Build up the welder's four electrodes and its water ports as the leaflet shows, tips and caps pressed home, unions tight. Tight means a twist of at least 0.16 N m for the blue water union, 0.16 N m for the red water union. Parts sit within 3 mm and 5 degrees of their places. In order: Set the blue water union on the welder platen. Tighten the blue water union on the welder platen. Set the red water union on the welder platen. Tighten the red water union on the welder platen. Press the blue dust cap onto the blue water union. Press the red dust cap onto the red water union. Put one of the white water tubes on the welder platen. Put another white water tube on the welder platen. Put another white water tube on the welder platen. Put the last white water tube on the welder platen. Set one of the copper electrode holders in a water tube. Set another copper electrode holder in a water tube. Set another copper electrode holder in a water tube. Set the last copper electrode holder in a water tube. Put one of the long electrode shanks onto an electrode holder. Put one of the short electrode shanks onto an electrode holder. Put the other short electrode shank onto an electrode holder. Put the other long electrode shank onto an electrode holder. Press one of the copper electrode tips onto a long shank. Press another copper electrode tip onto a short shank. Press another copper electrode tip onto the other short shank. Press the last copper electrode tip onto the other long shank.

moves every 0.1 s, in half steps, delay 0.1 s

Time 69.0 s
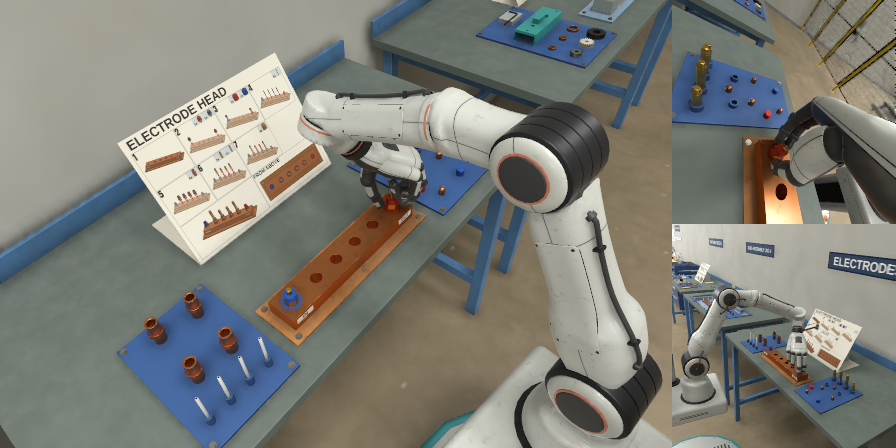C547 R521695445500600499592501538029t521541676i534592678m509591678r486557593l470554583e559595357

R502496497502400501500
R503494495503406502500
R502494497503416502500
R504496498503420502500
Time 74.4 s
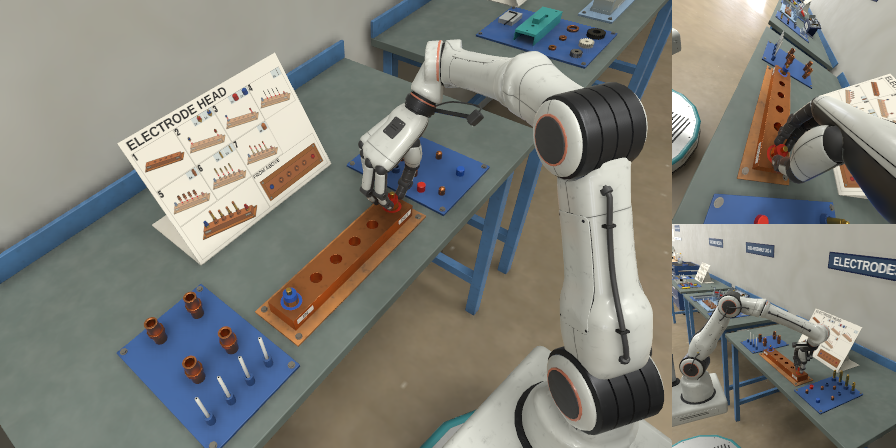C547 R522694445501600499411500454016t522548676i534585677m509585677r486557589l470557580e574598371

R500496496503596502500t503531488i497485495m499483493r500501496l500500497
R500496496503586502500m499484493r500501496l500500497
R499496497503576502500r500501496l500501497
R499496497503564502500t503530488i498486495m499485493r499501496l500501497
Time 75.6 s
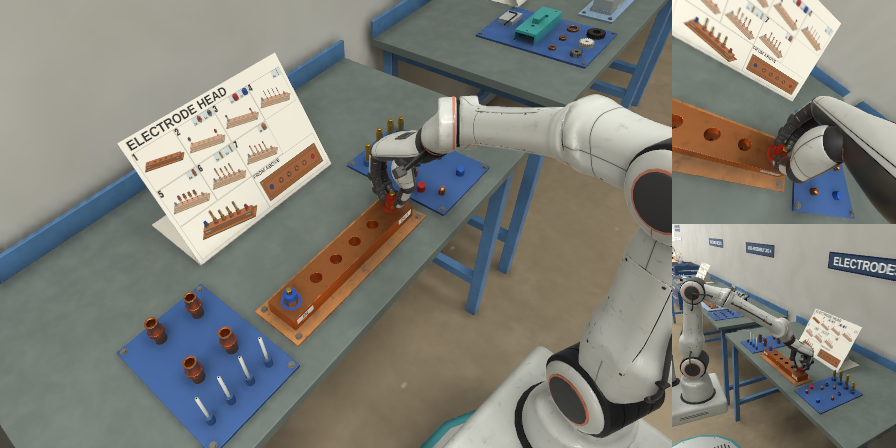C547 R521694444500600499444500583015t521548676i533585678m508585678r486561579l469559572e583587334

R498496499500534500500
R499496497500534500500
R499496497500536500500
R501496498501538498500
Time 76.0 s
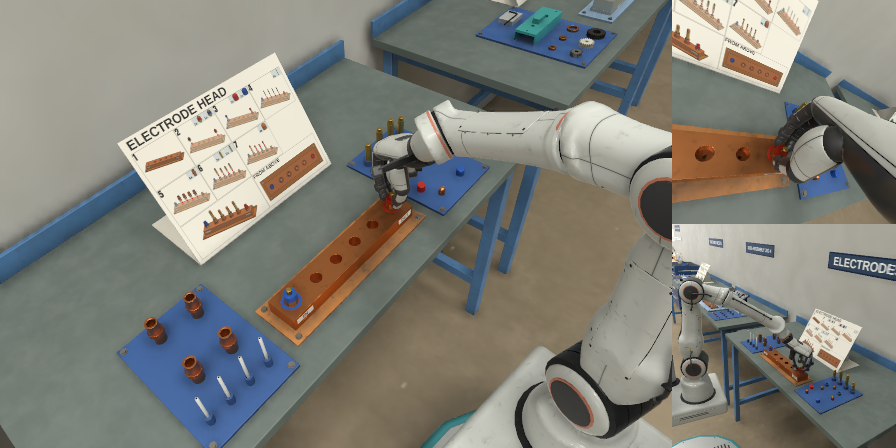C547 R521694444499600500466500594015t521548676i533585678m508585678r486561579l469559572e583586333

R500496500499538497500
R500496500498538499500
R501496498500542500500
R501496498500560500500
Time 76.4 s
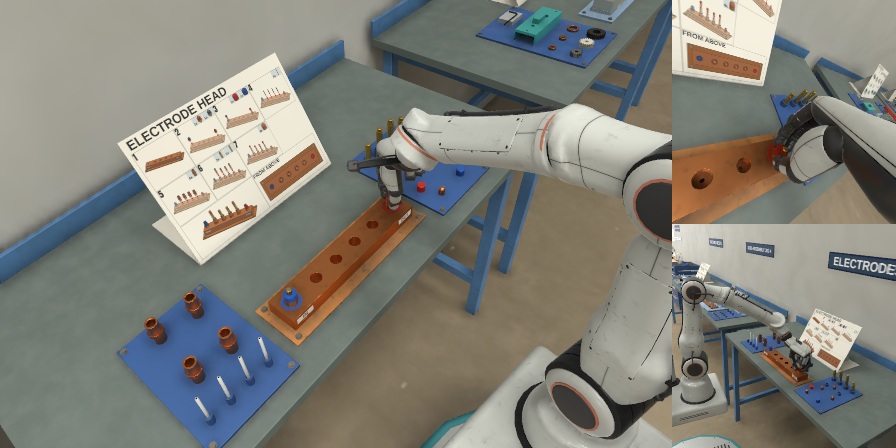C547 R521694444499600500494500600016t521548676i533585678m508585678r486561579l469559572e582587334

R500498500498578499500
R500498500498590499500
R500498500497596498500
R500498500497598498500
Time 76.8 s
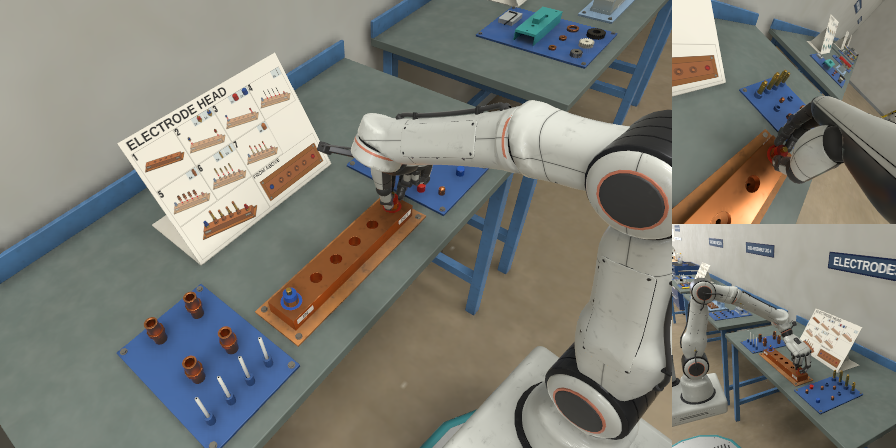C547 R521694445499600501548500588016t521548676i533585678m508585678r486561579l469559572e574588342

R502498501497602498500
R502498501496604500500
R502498501496608500500
R503498499496606502500
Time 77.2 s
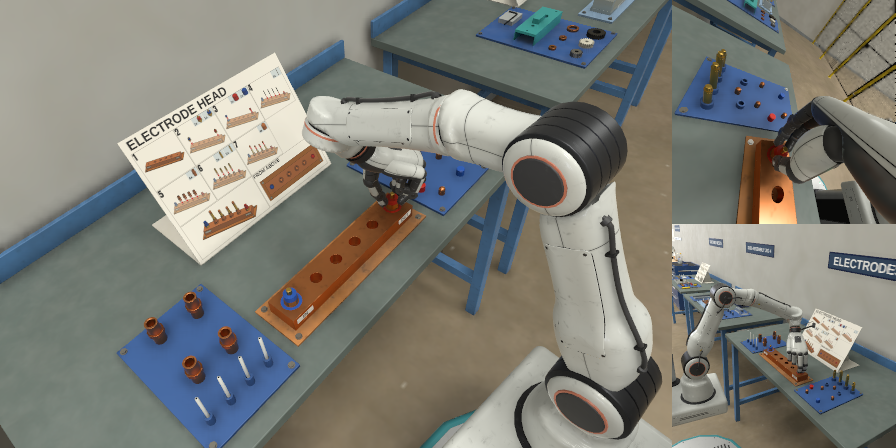C547 R521694445500600501595500530016t521548676i533585678m508585678r486561579l469559572e558596358

R503498499496606502500t502525491m500487495
R503498499496606502500
R503500499496604502500m500488495
R503500499497602505500i498489496
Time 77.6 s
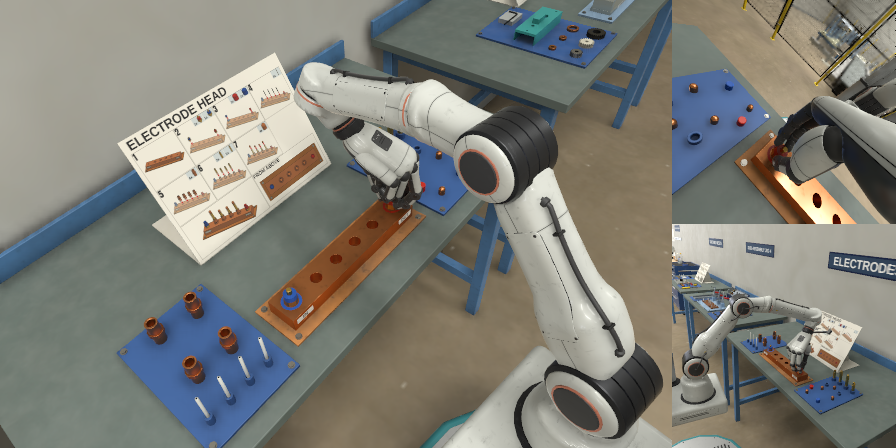C547 R521694445501600501588500452016t521548676i533585678m508585678r486561579l469559572e550608375

R503500499497602505500t502524492
R504498498498596503500
R504498498500590504500
R503498499499580506500
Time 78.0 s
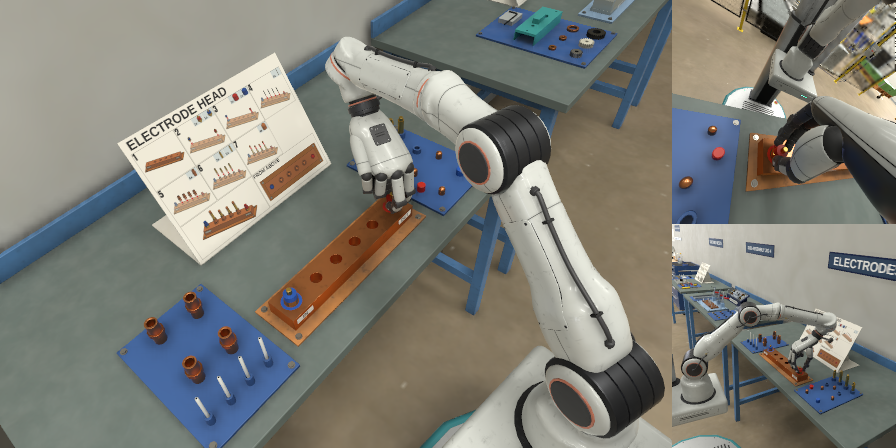C547 R521694445502600501530500405016t521548676i533584677m509585678r486561579l469559572e554615386

R503498499499552506500
hold
hold
Rt502521493i498491497m500489496
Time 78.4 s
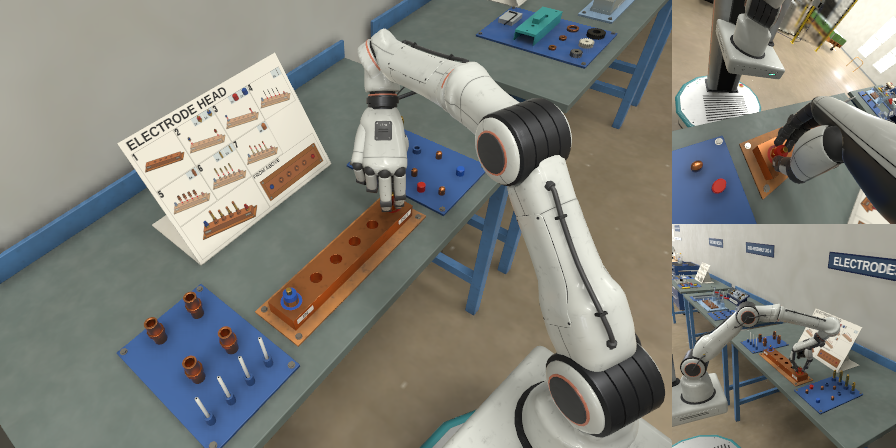C547 R521694445501600500491500400016t520548676i533584677m509585678r486561579l469559572e560613386

R499498497501500503500t502516495i499494498m500492497
hold
hold
Rt501509498i499496499m500495499
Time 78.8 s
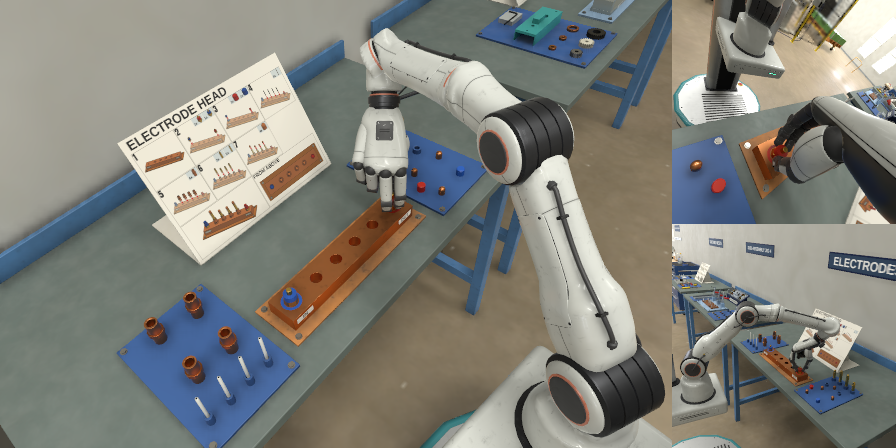C547 R521694445500600500491500400016t521547676i534584677m509585678r486561579l469559572e561612386

R501498498500498500500t500501500i500499500m500499500
R501498498500496500500t500499500i500501500m500501500
R500500500500490500500t500499500i500502500m500502500
R501500498500462500500t500499500i499502500m500502500
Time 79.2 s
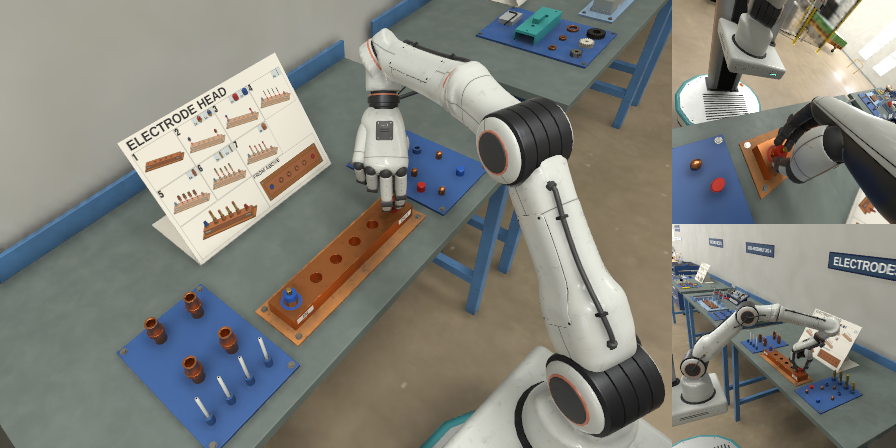C547 R521694445500600500493500400019t521545677i534586678m509586678r486561579l469559572e560612386

R501500498501432498500t500498500i499502500m500503500
R498498499501412498500t500496499i500503499m500504499
R497498498501402498500
R498500496502396497500t500498500i500502500r500499502l500499502
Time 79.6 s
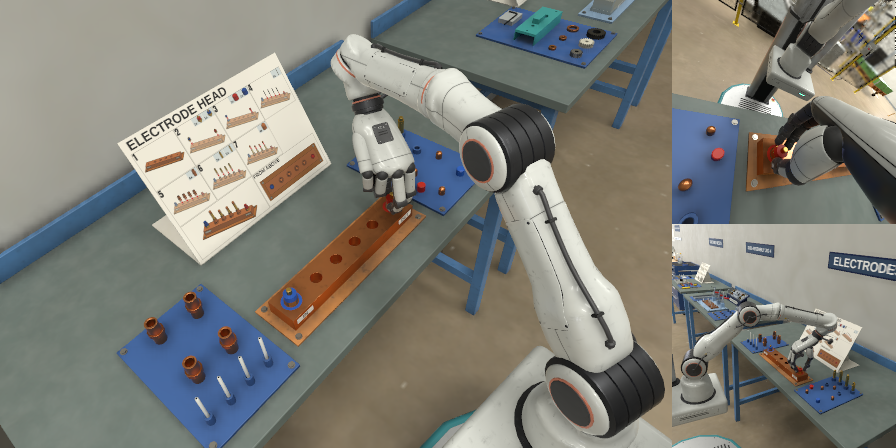C547 R521694446499600500544501410026t521543676i533589677m509590678r486561579l469559572e555614385

R500500496502394497500r500498506l501497504
R500498496502394497500i500501501r500498505l501497508
R502496497502396497500r500498509l501499504
R500496496502394497500l500500502
